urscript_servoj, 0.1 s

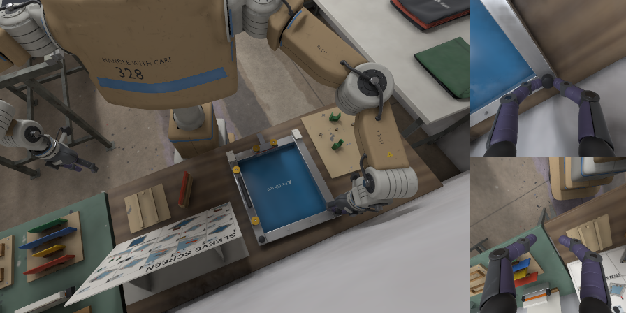R joints 93 54 -98 138 -85 -4 93, 263 -305 162, 0 0 -100, 15 99 0, 37, tips 0 -27 146, 0 26 146. L joints 74 49 -93 48 -71 2 -13, 415 517 53, 0 0 -100, 22 97 0, 16, tips 0 17 145, 0 -16 146. Torso joints 630. Base. Camera 554 224 836, -41 -5 -91, 3 100 -7
servoj([1.6206, 0.9439, -1.7180, 2.4109, -1.4766, -0.0693, 1.6154]) # right
rq_move(181) # right
set_thumb([0.000, -0.027, 0.146]) # right
set_index([0.000, 0.026, 0.146]) # right
servoj([1.2874, 0.8577, -1.6215, 0.8376, -1.2441, 0.0408, -0.2345]) # left
rq_move(223) # left
set_thumb([0.000, 0.017, 0.145]) # left
set_index([0.000, -0.016, 0.146]) # left
set_torso([0.630])
set_base([0.000, 0.000, 0.0000])

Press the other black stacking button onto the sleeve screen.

set_index([0.000, 0.027, 0.147]) # right
servoj([1.2741, 0.8477, -1.6245, 0.8200, -1.2287, 0.0450, -0.2407]) # left
rq_move(253) # left
set_thumb([0.000, 0.005, 0.140]) # left
set_index([0.000, 0.003, 0.138]) # left
set_base([0.000, 0.000, -0.0001])
